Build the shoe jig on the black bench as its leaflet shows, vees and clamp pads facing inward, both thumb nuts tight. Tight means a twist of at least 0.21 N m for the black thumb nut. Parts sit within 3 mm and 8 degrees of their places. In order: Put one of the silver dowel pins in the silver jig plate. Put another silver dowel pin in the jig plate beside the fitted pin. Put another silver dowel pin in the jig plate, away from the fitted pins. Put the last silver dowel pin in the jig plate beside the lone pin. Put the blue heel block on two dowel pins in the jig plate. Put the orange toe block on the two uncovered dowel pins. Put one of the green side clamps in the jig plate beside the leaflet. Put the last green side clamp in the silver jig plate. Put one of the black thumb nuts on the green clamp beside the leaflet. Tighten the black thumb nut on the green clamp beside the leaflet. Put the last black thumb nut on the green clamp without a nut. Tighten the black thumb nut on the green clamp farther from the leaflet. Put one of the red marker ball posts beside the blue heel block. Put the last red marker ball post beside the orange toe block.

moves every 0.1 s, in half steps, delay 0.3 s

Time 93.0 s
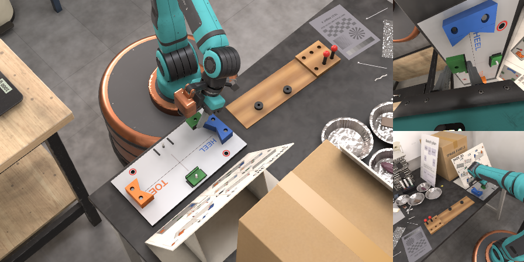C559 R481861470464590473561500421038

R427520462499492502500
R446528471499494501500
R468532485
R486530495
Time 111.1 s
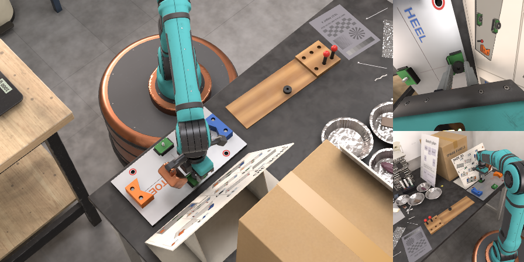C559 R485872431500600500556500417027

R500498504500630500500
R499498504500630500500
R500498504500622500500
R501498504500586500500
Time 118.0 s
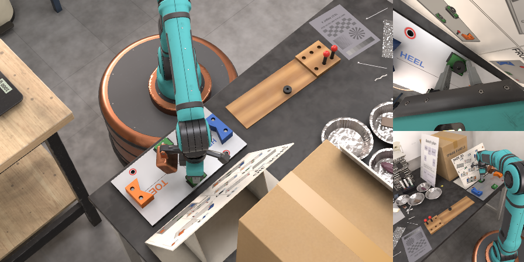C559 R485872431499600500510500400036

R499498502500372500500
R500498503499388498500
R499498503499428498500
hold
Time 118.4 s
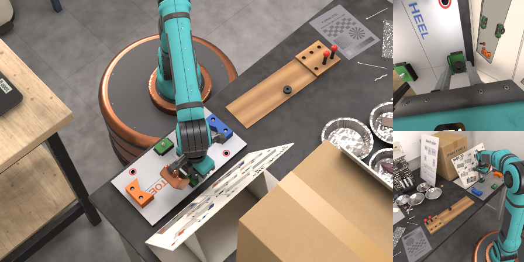C559 R485872431499600500577501436036

hold
hold
hold
R500496502500500500464
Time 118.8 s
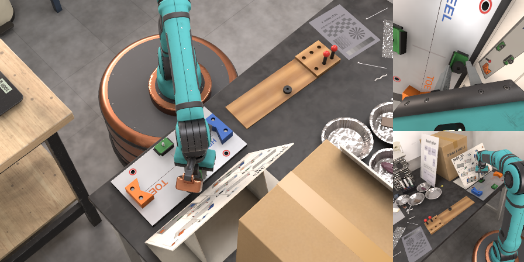C559 R485872431500600500598500482036

hold
hold
hold
R500498502500518500500
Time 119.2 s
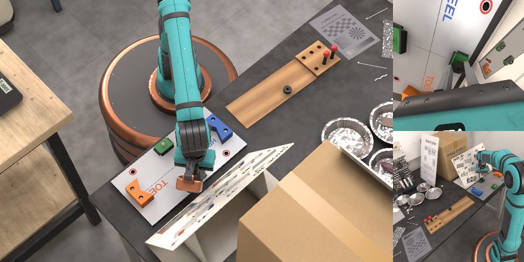C559 R485872431500600500598500483027

R500498502500558500500
R500498502500596500500
R499498502500620500500
R499498503500626500500
R500498503500628500500
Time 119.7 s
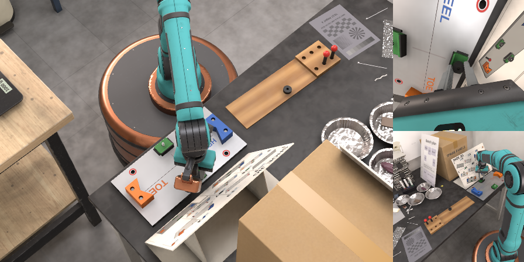C559 R485872431500600500596500471027

R497498503500628500500
R498498503500628500500
R499498504500628500500
R497498504500628500500
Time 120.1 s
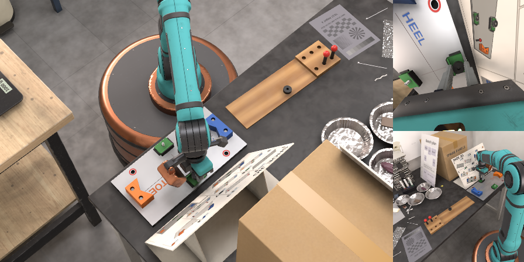C559 R485872431500600500550500414027

R498498504500628500500
R497498505500628500500
R498498505500610500500
R499498506500570500500
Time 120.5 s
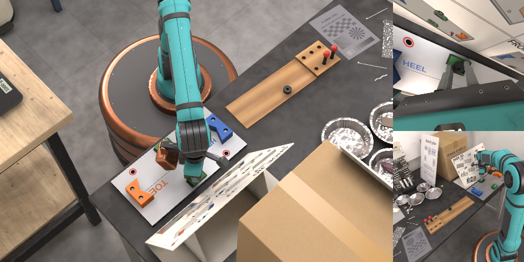C559 R485872431500600500475500403027

R497498506501532501500
hold
R498498506
hold
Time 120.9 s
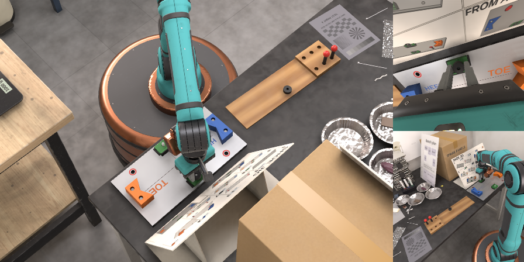C559 R485872431500600499420500440027

R499498502500500500500
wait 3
R501498503500500500514
R501498503500500500509
hold
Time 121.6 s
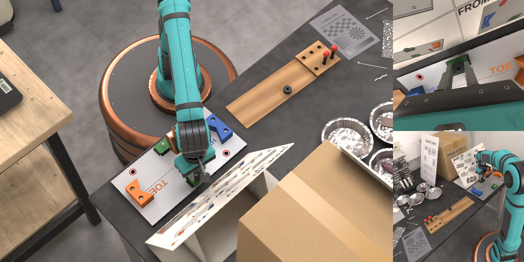C559 R485872431500600500417500444027

R499496502
R498496503500488500500
R499496504500450500500
R498496506500410500500
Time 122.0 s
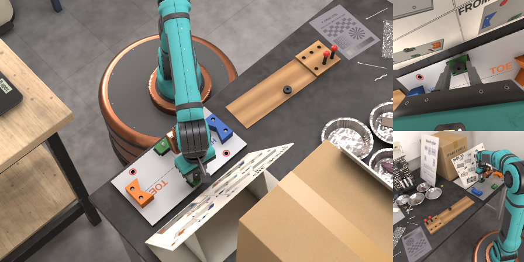C559 R485872431500600500417500444036

R499498504500382500500
R498498504498374501500
R499498503498372501500
R499496503500372500500
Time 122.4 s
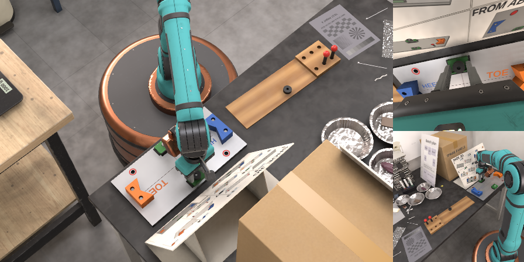C559 R485872431500600500434500425036

R500496502500372500500
R500498502500372500500
R499498502500372500500
R498498504500372500500
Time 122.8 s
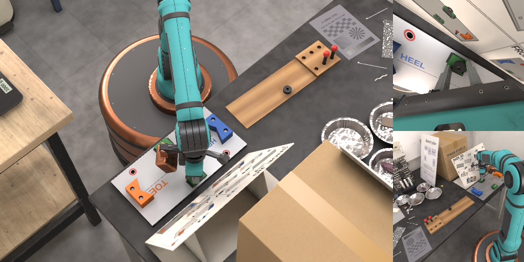C559 R485872431500600500506500400036

R500496503500372500500
R500496503499382499500
R499496503497420499500
hold
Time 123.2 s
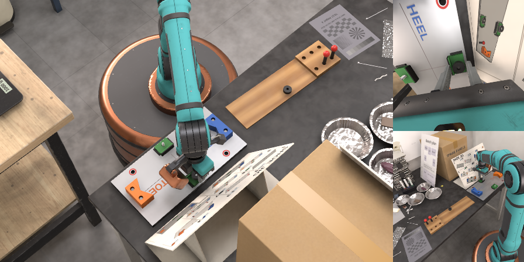C559 R485872431500600501575501434036

hold
R500498502500500500500
hold
R500498502500500500464
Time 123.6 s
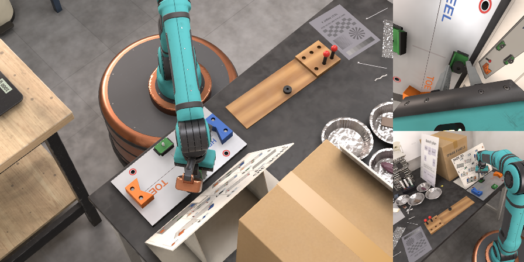C559 R485872431500600500598500482036

R498496502500500500500
hold
hold
R500496502500510500500
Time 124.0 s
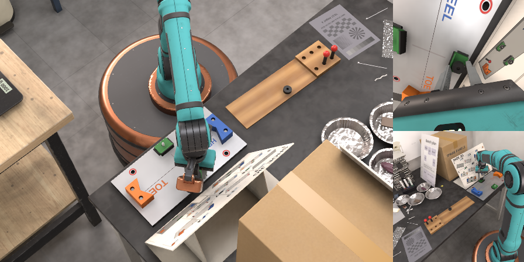C559 R485872431500600500598500482032

R500496502500548500500
R500496502500590500500
R499496502500618500500
R499496503500626500500
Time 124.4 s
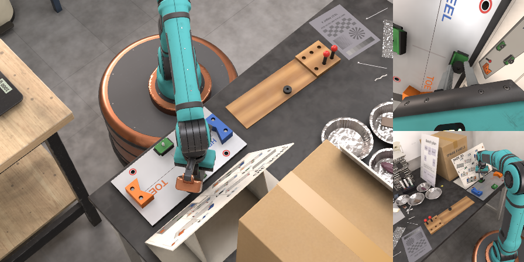C559 R485872431500600500598500479027

R500496503500626500500
R500496503500628500500
R498496503500628500500
R499496504500628500500
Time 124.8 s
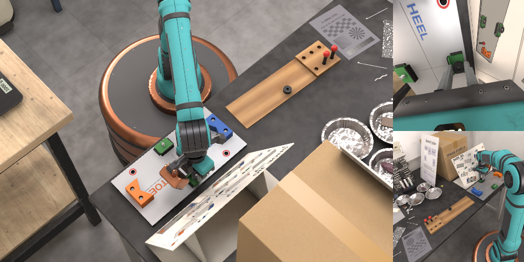C559 R485872431500600500562500421027

R499496504500628500500
R498496504500628500500
R499496504500628500500
R498496505500618500500
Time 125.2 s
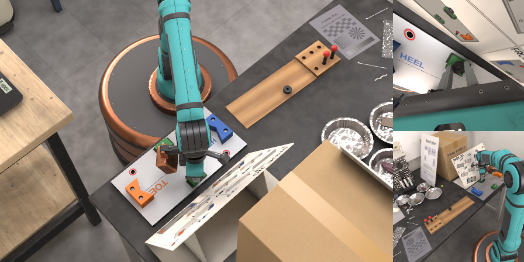C559 R485872431500600500488500401027

R499496506500580500500
hold
hold
hold
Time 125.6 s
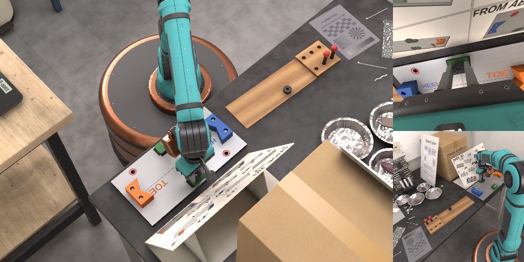C559 R485873431500600500424500435027

R499498502500500500500
hold
hold
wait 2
R501498503500500500514
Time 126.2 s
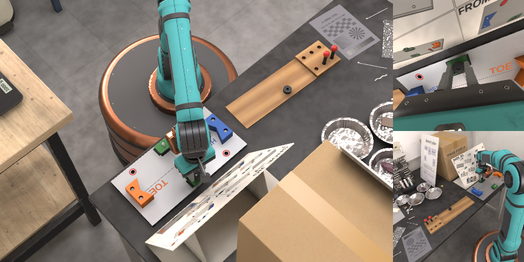C559 R485873431500600500418500443027

R501498503500500500509
hold
hold
R498496503500480500500
R499496504499438502500
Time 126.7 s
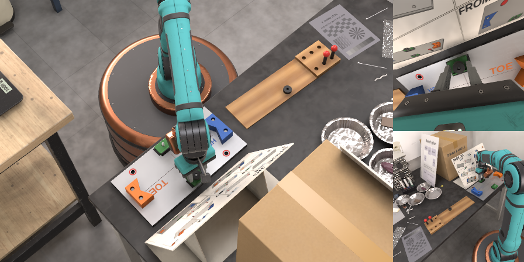C559 R485873431500600500418500443036

R498496506499400502500
R499496504500378500500
R500498503500374500500
R499498503500372500500
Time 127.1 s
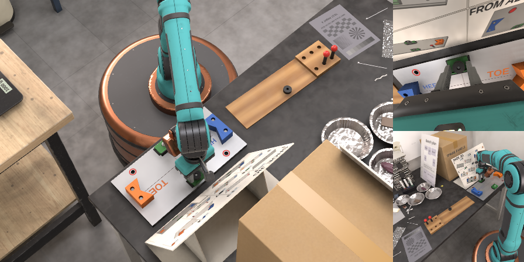C559 R485873431500600500431500427036

R501498502500372500500
R500496504500372500500
R500496502500372500500
R499496502500372500500
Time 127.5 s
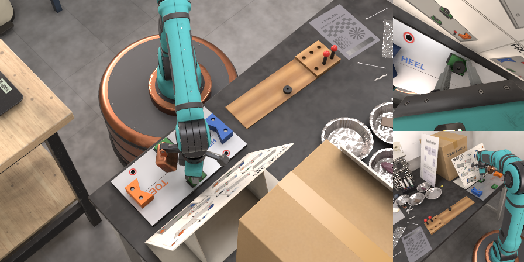C559 R485873431500600500502500400036

R499498502500372500500
R499498502500372500500
R500498503499392498500
R499496503499434498500
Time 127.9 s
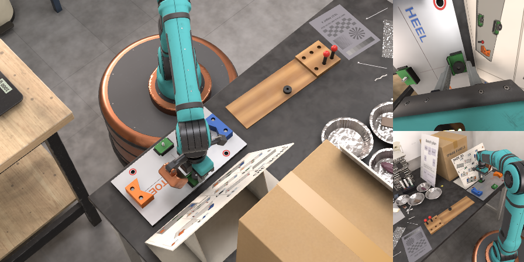C559 R485872431500600501572501431036

hold
hold
hold
R498498502498500500464
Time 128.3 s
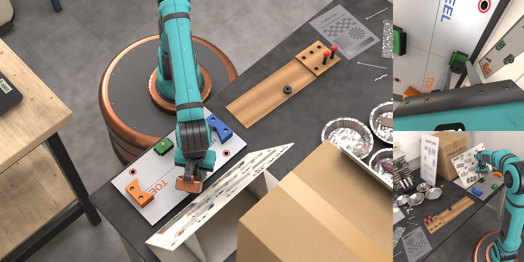C559 R485872431500600500598500482036

hold
hold
hold
R500498502500504500500
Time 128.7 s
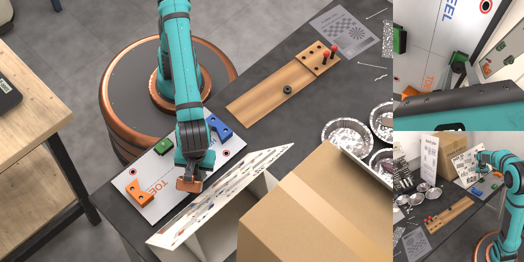C559 R485872431500600500598500482027

R500498502500540500500
R500498502500582500500
R500498502500614500500
R499498503500624500500
R499498503500626500500
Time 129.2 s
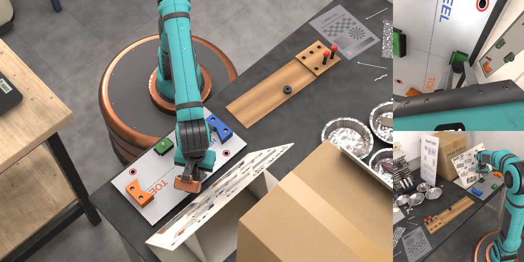C559 R485872431500600500595500470027

R500498503500628500500
R499498504500628500500
R498498504500628500500
R499498504500628500500
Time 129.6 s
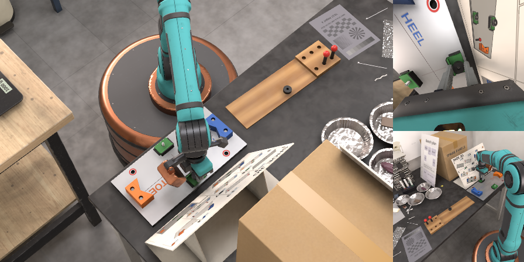C559 R485873431500600500549500413027

R498498504500628500500
R499498504500628500500
R500498504500624500500
R499498506500588500500
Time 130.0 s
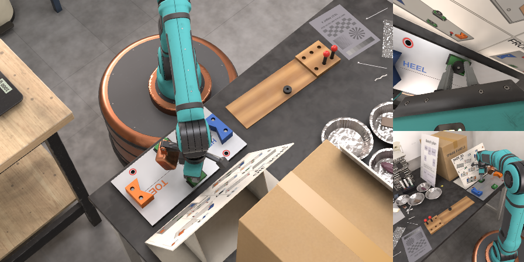C559 R485873431500600500473500404027

R500498506500546500500
hold
hold
hold
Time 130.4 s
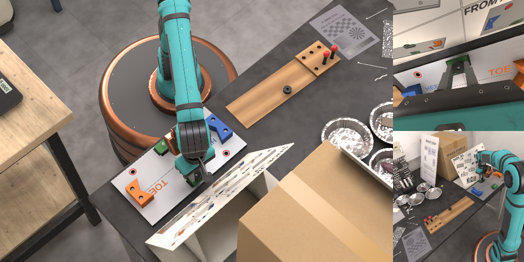C559 R485873431500600500420500440027

R499498502500500500500
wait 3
R501498503500500500514
R501498503500500500509
R501496503500498500500
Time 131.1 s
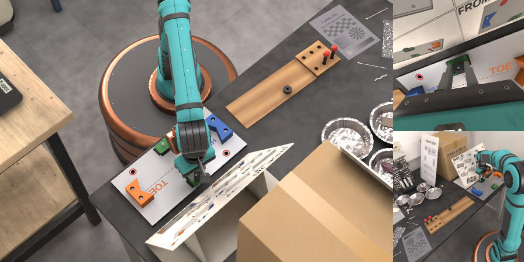C559 R485873431500600500418500443027

R498496503500468500500
R499496504499426502500
R499498504499390502500
R499498504500376500500
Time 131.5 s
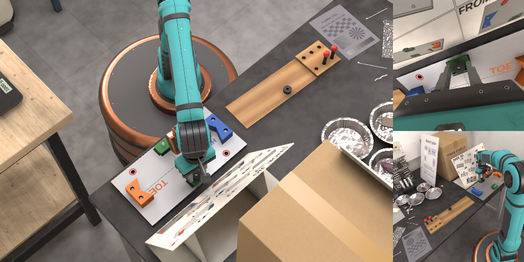C559 R485873431500600500418500443036

R500498503500372500500
R499496503500372500500
R500496502500372500500
R500496504500372500500
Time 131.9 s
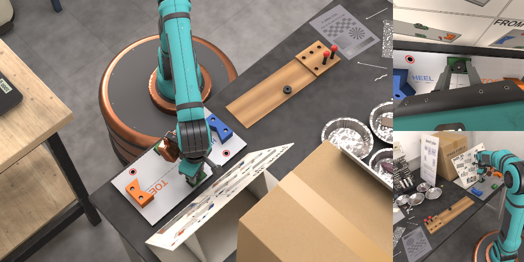C559 R485873431499600500460500408036

R500498502500372500500
R499498502500372500500
R499498502500372500500
R500498503500374500500
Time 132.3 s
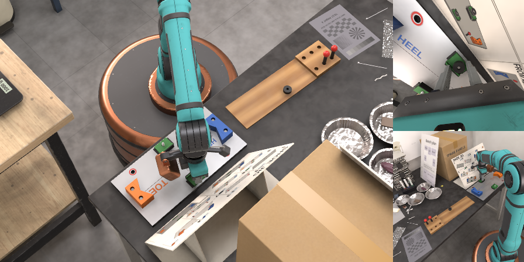C559 R485873431500600500536501407036

R500496503499404498500
R499496503499446498500
hold
hold
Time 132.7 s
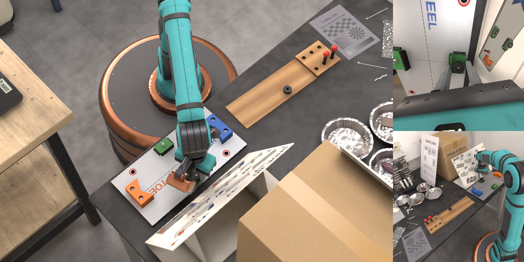C559 R485873431499600500592501460036

hold
R498498502500500500464
hold
hold
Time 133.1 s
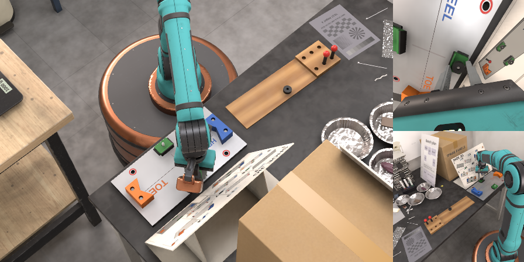C559 R485873431500600500598500483036

hold
R500498502500502500500
R500498502500532500500
R500498502500574500500
R500498502500610500500
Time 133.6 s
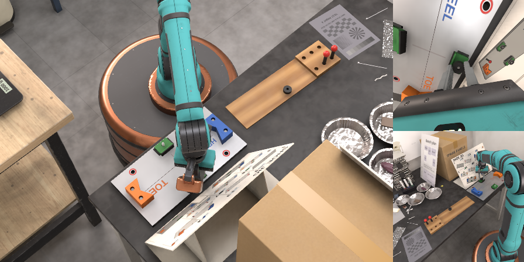C559 R485873431500600500598500483027

R499498503500624500500
R499498503500626500500
R500498503500628500500
R499498504500628500500
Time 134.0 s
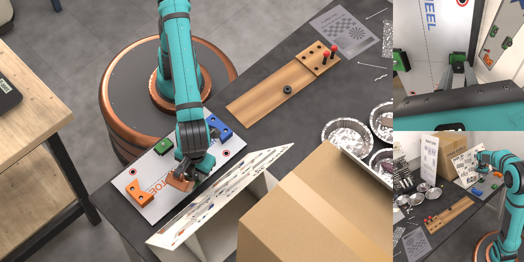C559 R485873431500600500581500441027

R498498504500628500500
R499498504500628500500
R498498504500628500500
R499498504500628500500
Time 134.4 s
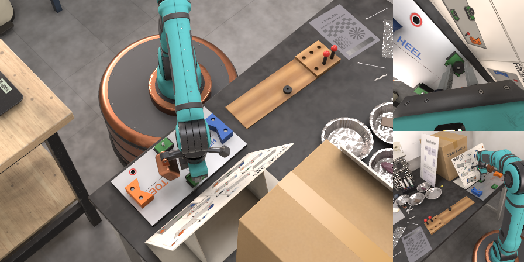C559 R485873431500600500516500401027

R499498504500626500500
R499498505500596500500
R500498506500554500500
hold
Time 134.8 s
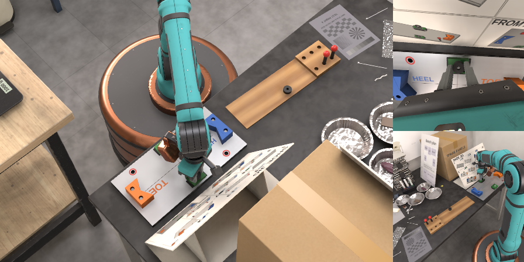C559 R485873431500600500441500419027

hold
hold
R499498502500500500500
hold
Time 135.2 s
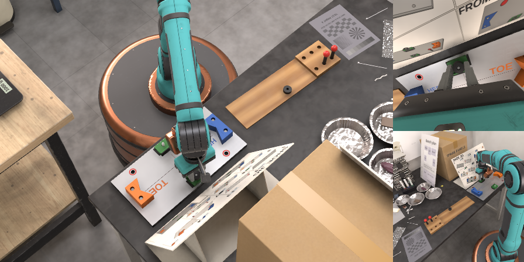C559 R485873431500600500418500443027

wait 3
R501498503500500500514
R501498503500500500509
hold
hold
R498496503500476500500
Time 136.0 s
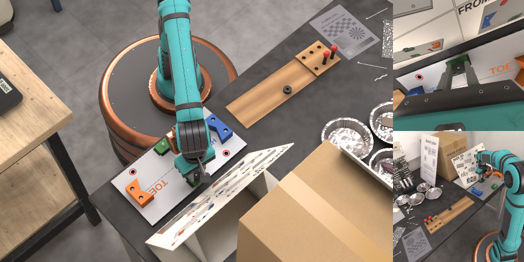C559 R485873431500600500418500443039

R499496504499434502500
R498496506499396502500
R499498504500376500500
R500498503501372502500
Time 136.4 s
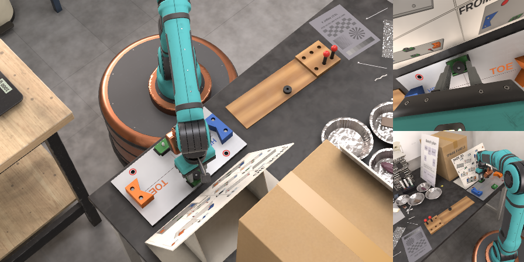C559 R485873431500600500419500441036

R499498503501372502500
R501496502500372500500
R500496502500372500500
R500496502500372500500
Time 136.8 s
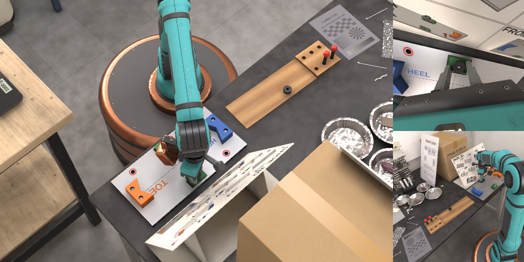C559 R485873431500600500475500403036

R499498502500372500500
R498498503498374499500
R500498503499374499500
R500496503500396500500
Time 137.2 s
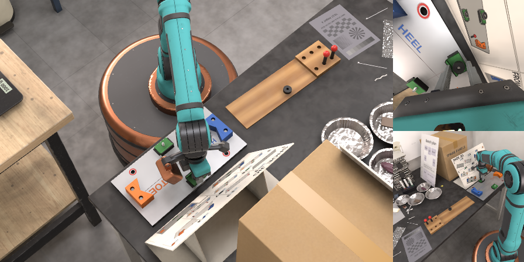C559 R485873431499600500551501414036

R499496503500436500500
hold
hold
hold
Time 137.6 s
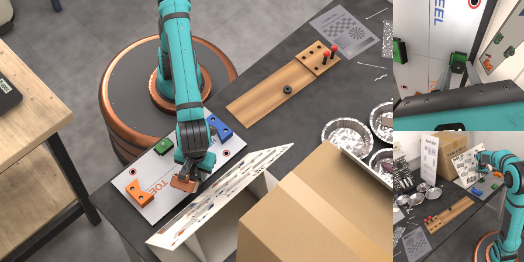C559 R485873431500600500596500472036

hold
R500498502500500500464
hold
hold
hold
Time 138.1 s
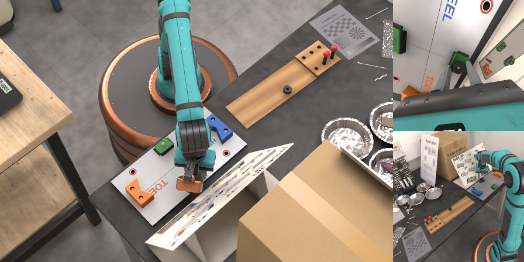C559 R485873431500600500598500483036

R500498502500524500500
R500498502500566500500
R500498502500604500500
R499498503500622500500
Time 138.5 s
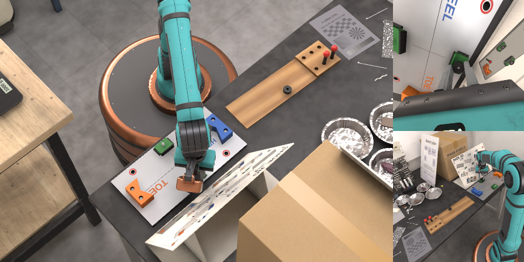C559 R485873431500600500599500483027

R499498503500626500500
R500498503500628500500
R499498504500628500500
R498498504500628500500
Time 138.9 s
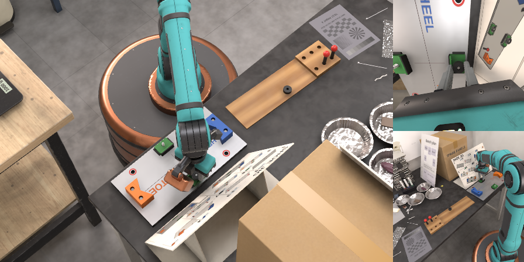C559 R485873431500600500577500437027

R499498504500628500500
R498498504498628500500
R498498504498628500500
R499498504500628500500
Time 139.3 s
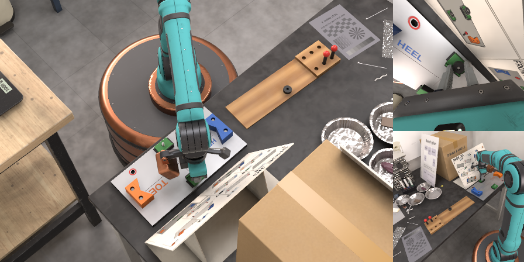C559 R485873431500600500510500400027

R498498505500604500500
R499498506501562502500
hold
R498498506502506501500
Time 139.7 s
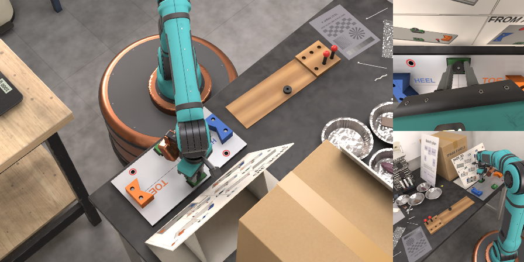C559 R485873431500600500437500423027

hold
hold
R501498503500500500500
hold
